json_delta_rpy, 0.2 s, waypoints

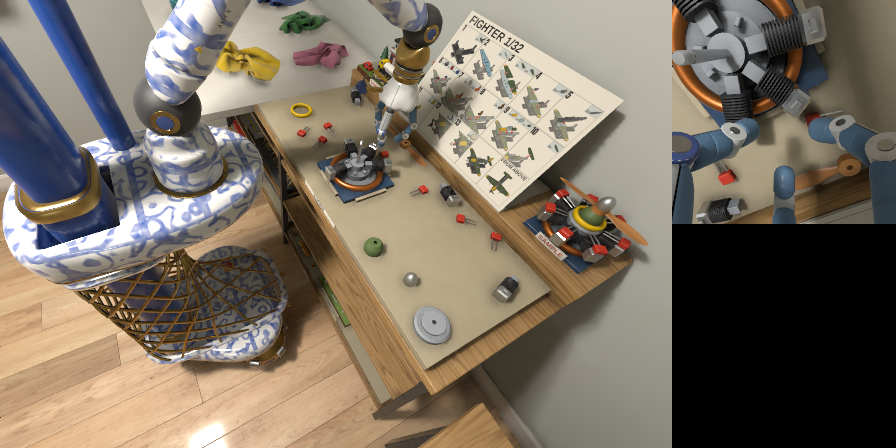R 522 -98 956, -5 -1 -100, 86 51 -5, 43, tips 0 -30 147, 26 15 146, -24 14 146. Base. Camera 52 -597 1451, 35 49 -80, 88 -47 10

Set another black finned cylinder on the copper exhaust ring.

{"arm": {"position": {"x": 29.2, "y": 92.8, "z": 2.0}, "rotation": {"roll": 0.3, "pitch": -0.7, "yaw": -3.3}, "thumb": {"thumb_x": 0.0, "thumb_y": 0.0, "thumb_z": 0.1}, "index": {"index_x": 0.2, "index_y": -0.5, "index_z": -0.8}, "middle": {"middle_x": -1.6, "middle_y": 0.2, "middle_z": 0.2}}, "base": {"forward": 0.1, "left": -0.4, "turn_left": 0.0}}
